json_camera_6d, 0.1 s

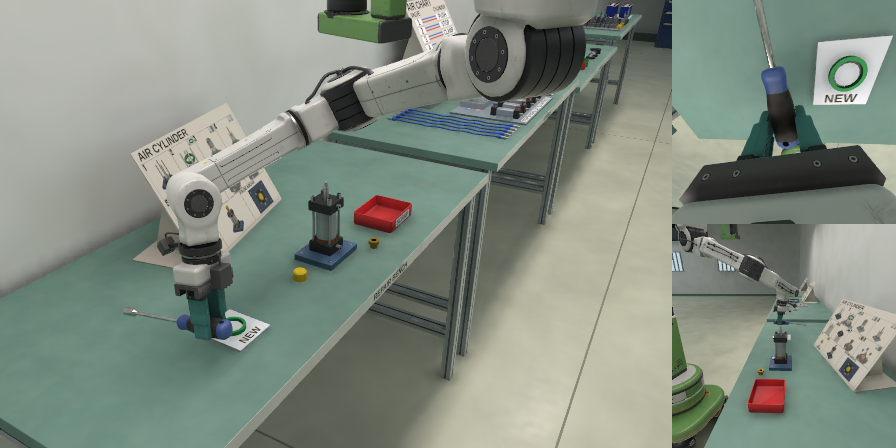R -213 174 996, 5 96 29, 42 -28 86, 33. Base. Camera 684, 1 -89 -45
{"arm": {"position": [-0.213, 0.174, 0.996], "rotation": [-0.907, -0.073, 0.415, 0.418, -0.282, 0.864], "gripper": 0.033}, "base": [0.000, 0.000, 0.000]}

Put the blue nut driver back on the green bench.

{"arm": {"position": [-0.222, 0.215, 0.999], "rotation": [-0.950, -0.104, 0.294, 0.310, -0.401, 0.862], "gripper": 0.001}, "base": [0.000, 0.000, 0.000]}
